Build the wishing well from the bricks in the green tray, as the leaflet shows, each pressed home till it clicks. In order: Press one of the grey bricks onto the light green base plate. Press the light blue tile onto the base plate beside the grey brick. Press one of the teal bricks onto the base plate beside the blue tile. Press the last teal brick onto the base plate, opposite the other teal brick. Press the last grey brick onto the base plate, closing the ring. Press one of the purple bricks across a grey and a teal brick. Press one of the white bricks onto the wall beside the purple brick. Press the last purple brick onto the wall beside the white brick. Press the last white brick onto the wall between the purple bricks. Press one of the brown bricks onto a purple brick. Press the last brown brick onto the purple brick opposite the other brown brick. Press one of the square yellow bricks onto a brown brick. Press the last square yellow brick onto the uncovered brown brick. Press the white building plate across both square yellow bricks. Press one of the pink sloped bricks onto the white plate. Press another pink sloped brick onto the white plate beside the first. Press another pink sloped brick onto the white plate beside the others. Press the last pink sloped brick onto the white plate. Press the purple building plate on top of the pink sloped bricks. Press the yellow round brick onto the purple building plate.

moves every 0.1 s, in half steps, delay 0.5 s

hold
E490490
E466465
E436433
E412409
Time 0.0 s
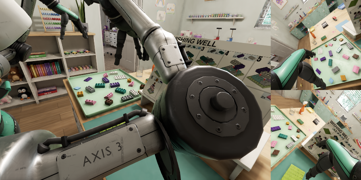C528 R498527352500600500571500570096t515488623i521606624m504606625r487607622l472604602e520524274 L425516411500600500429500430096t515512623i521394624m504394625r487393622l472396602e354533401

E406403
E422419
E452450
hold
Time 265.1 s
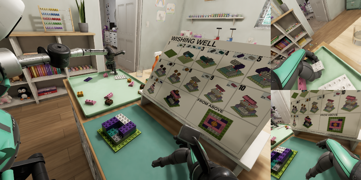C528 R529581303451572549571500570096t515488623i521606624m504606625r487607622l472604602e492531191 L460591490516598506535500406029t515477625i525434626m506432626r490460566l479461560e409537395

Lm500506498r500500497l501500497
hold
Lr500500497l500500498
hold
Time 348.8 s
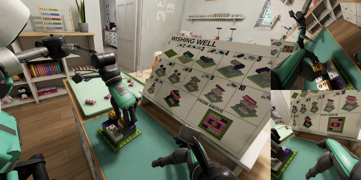C528 R529581303451572549571500570096t515488623i521606624m504606625r487607622l472604602e492533191 L494576326506600504431501573026t515475624i524435626m506434625r490457556l478458551e409526395

L500518500
L500518500t502473491i497515495m500511496
L500516500
L500518500
L500520500
L498522501
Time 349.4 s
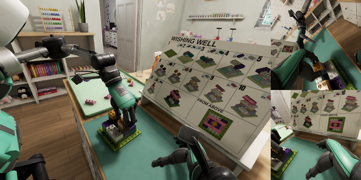C528 R528581303451572550571500570096t515488623i521606624m504606625r487607622l472604602e492533191 L494577326506600504431501573026t515475624i524435625m506434625r490457556l478458551e409527395

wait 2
L501504502
L500508500
L500506500
L500500500
hold
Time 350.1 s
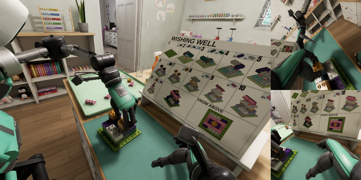C528 R528581303451572550571500570096t515488623i521606624m504606625r487607622l472604602e492533191 L493577326507600504431502573025t515475624i523435625m507435624r490457556l478458551e409527395

hold
L500500500t501486497i499507498m499506498
Lt499500500i500501500m500501500
L500498500t500501500i500499500m500499500
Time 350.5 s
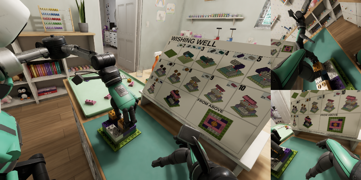C528 R528581303451572549571500570096t515488623i521606624m504606625r487607622l472604602e492533191 L493577326506600504431501573026t515475624i523435625m507434625r490457556l478458551e409527395

L500496500t500501500i500498500m500498500
L498492501t500501500i500498500m500498500
L498486501t500502500i500497500m500497500
L500480500t500504500i500495500m500495500r500502504l500501503
L500478500t500502500r500501503
L499480498i500497500r500502507l501502506
L500484500t500499500r500501504l500501504
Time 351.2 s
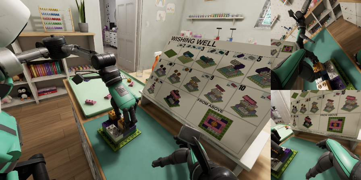C528 R529581303451572550571500570096t515488623i521606624m504606625r487607622l472604602e492533191 L494576326505600504432501573030t515478624i523433626m507432625r490457556l478458551e410527395

L500490500r500500504l500500503
Lr500500502l500500502
Lr500500502
Ll500500502
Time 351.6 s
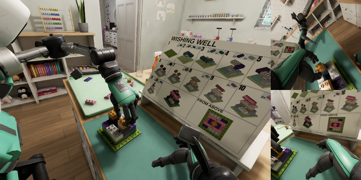C528 R529581303451572550571500570096t515488623i521606624m504606625r487607622l472604602e492533191 L493572326506600504432501573038t515481624i523427626m507427625r490458560l478460554e409526395

L500498500t500502500i500497500m500497500r500500502l500500501
L500496500498498501500t500508500i500492500m500492500r500501502l500501501
L500492503497494502500t500513500i500487500m500487500
L499484508495490507500t500516500i500484500m500484500
L497478515493484508500e491484502
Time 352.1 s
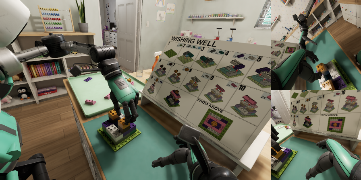C528 R529581303451572549571500570096t515488623i521606624m504606625r487607622l472604602e492533191 L493570326506600504432501573038t515480624i523427626m507427625r490459564l478460558e409525395

L493484531495476507500e476480508
L489492544497470502500
L486494554500466500500
L483498556500466500500
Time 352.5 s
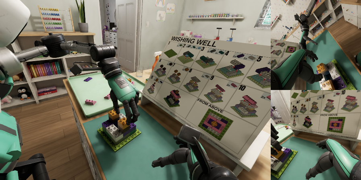C528 R529581303451572549571500570096t515488623i521606624m504606625r487607622l472604602e492533191 L493568327503600502429501570062t515491625i523414626m507414625r490460566l478461559e409525395

L484500558500466500500
L487502558501466502500
L487502558501466502500
L484500558500466500500e459488506
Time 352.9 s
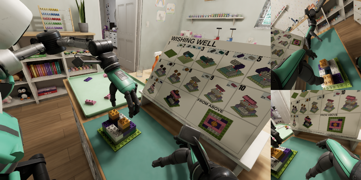C528 R529581303451572550571500570096t515488623i521606624m504606625r487607622l472604602e492533191 L492566334500600499417501556074t515498624i523408626m507408625r490460566l478461559e404522396

L484500558500466500500
L486498557500466500500
L486502557501466502500
L486500559501466502500
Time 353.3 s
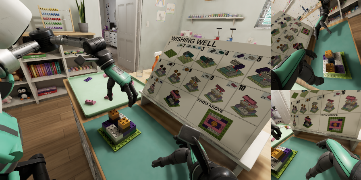C528 R529581303451572550571500570096t515488623i521606624m504606625r487607622l472604602e492533191 L488566348500600500405500530075t515498624i523408626m507408625r490460566l478461559e393520400

L486500559500466500500
L484500558500466500500e473494501
L484500558501466502500
L486500557503466500500
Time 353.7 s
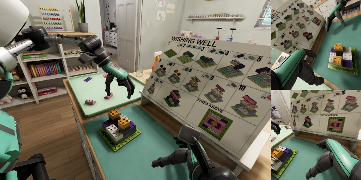C528 R529581303451572549571500570096t515488623i521606624m504606625r487607622l472604602e492533191 L485567361500600499400500505075t515498624i523408626m507408625r490460566l478461559e385519401

L484504558500466500500
L486500559500466500500
L487500561501466502500
L488504560503466500500e492496499
